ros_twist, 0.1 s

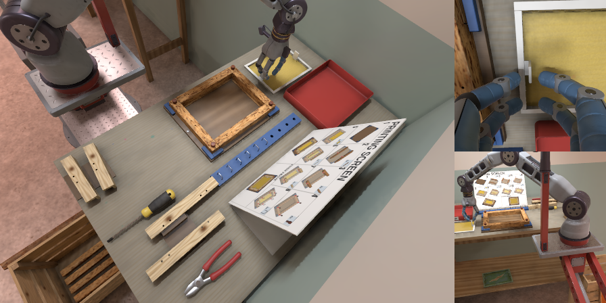R 687 572 878, 0 0 -100, 2 100 0, 20, tips 19 -18 146, 18 18 147, -18 18 146, -18 -18 147. Base. Camera 1036 -15 1505, -27 35 -90, 65 75 10

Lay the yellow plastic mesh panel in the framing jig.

twist: {linear: {x: 0.000, y: 0.001, z: -0.040}, angular: {x: 0.00, y: 0.00, z: 0.00}}
gripper: {position: 0.020}
thumb: {thumb_x: 0.000, thumb_y: 0.000, thumb_z: 0.000}
index: {index_x: 0.000, index_y: 0.000, index_z: 0.000}
middle: {middle_x: 0.000, middle_y: 0.000, middle_z: 0.000}
ring: {ring_x: 0.000, ring_y: 0.000, ring_z: 0.000}
cmd_vel: {linear: {x: 0.000, y: 0.000}, angular: {z: 0.00}}
